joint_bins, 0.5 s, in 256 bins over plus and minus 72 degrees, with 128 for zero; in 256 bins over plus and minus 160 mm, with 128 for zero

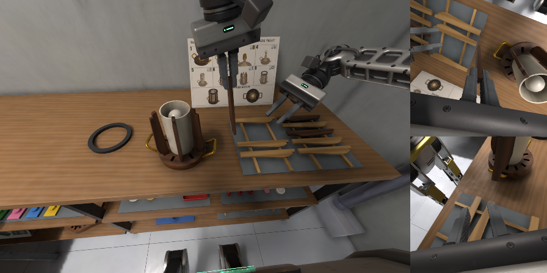R joints 103 58 -115 78 -30 87 67, 430 -251 152, -32 70 -64, 85 51 13, 31. L joints 139 -3 -123 78 -27 65 62, 420 -90 276, 4 -22 -97, -10 97 -22, 7. Torso joints 417. Base. Head -5 48. Camera 119 -7 428, 67 -6 -74, -9 -100 0

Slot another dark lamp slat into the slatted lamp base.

128 119 127 114 122 145 93 71 118 115 131 99 118 159 109 1 128 128 128 128 128 128
